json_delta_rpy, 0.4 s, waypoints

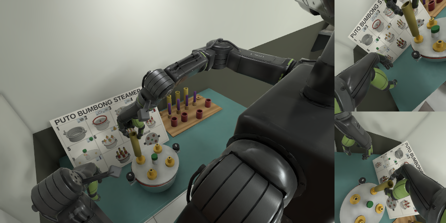R 407 194 1054, 1 0 -100, 78 62 0, 11, tips 16 29 124, 16 65 125, 7 45 63, -10 42 55, -22 42 50. L 369 369 973, 0 0 -100, -93 36 0, 41, tips 15 -19 124, 23 -75 125, 6 -75 125, -10 -40 66, -22 -39 60. Base. Camera 11 356 1470, 61 -49 -62, -66 -75 -6

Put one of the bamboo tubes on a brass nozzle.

{"right": {"position": {"x": 0.0, "y": 0.0, "z": -2.0}, "grip": 0.00, "thumb": {"thumb_x": 0.5, "thumb_y": 9.6, "thumb_z": -2.4}, "index": {"index_x": 1.4, "index_y": -9.6, "index_z": -2.4}, "middle": {"middle_x": 0.0, "middle_y": -0.9, "middle_z": 0.0}, "ring": {"ring_x": -0.4, "ring_y": -0.5, "ring_z": 0.3}, "little": {"little_x": 0.4, "little_y": 0.0, "little_z": -0.1}}, "left": {"position": {"x": 0.1, "y": 0.5, "z": -1.3}, "thumb": {"thumb_x": 0.1, "thumb_y": 0.2, "thumb_z": 0.1}, "index": {"index_x": 0.0, "index_y": 0.9, "index_z": -0.5}, "middle": {"middle_x": -0.5, "middle_y": 0.0, "middle_z": 0.1}, "ring": {"ring_x": -0.1, "ring_y": -0.2, "ring_z": -1.3}, "little": {"little_x": 0.1, "little_y": 0.5, "little_z": -0.3}}, "base": {"forward": 0.4, "left": 0.6, "turn_left": 0.0}}
